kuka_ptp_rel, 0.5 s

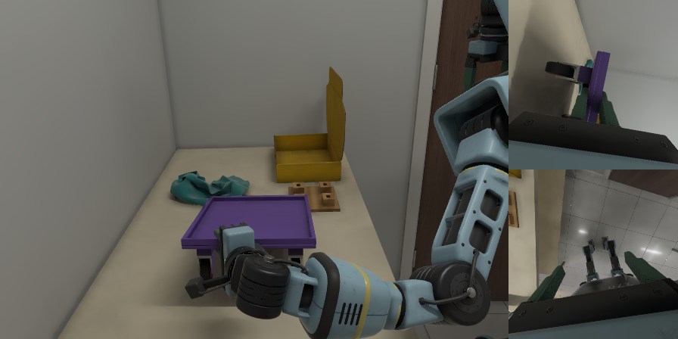R joints 132 3 -58 110 -65 115 -64, 299 12 319, 0 0 -100, 0 -100 0, 110. L joints -8 40 88 74 -64 79 15, 202 779 146, 98 -2 -19, 18 -9 98, 20. Torso joints 369. Base. Camera -468 979 581, 85 -35 -39, -40 -92 -5

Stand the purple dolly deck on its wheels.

R: PTP_REL {A1 -0.13, A2 0.04, A3 -0.08, A4 0.09, A5 -0.07, A6 -0.07, A7 -0.01}
L: PTP_REL {A1 8.96, A2 -2.16, A3 -2.27, A4 -11.87, A5 4.18, A6 4.90, A7 -8.75}
L: GRIP(0.0)
SET_torso({t1 0.8})
